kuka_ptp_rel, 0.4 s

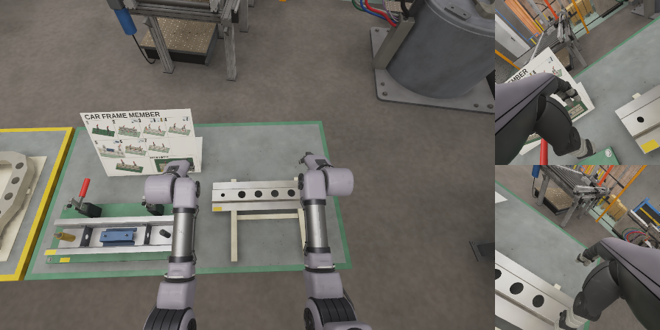R joints 12 -8 88 -5 -64 -2, 556 -207 219, 0 3 -100, 100 4 0, 96, tips 15 -12 123, 26 101 126, 5 106 125, -11 40 66, -27 38 60. L joints 9 -10 92 -10 -63 3, 537 204 218, 0 -4 -100, -100 -4 0, 72, tips 15 -3 124, 24 -90 126, 5 -90 125, -11 -40 66, -27 -37 59. Torso joints 713. Base. Head 0 64. Camera 222 0 985, 44 0 -90, 0 -100 0

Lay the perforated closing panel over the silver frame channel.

R: PTP_REL {A1 -0.06, A2 -0.02, A3 0.05, A4 -0.01, A5 0.00, A6 0.00}
L: PTP_REL {A1 -0.06, A2 0.01, A3 0.06, A4 0.01, A5 -0.02, A6 -0.01}
L: GRIP(72.0)
SET_base({forward 7.8, left -54.1, turn_left 0.04})
